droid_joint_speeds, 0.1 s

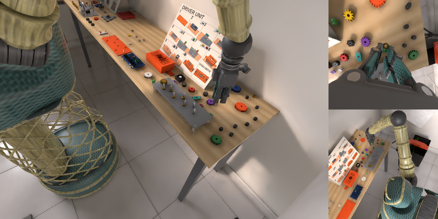R joints 153 29 -18 113 -34 -30 39, 619 -547 107, 7 -6 -100, -65 -76 0, 14. Torso joints 563. Base. Camera 128 -789 568, 42 50 -75, 81 -58 7

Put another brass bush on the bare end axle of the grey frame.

[0.35, -0.15, -0.26, 0.51, -0.01, 0.18, 0.02, 1.00, 0.001, 0.000, 0.000, 0.00]
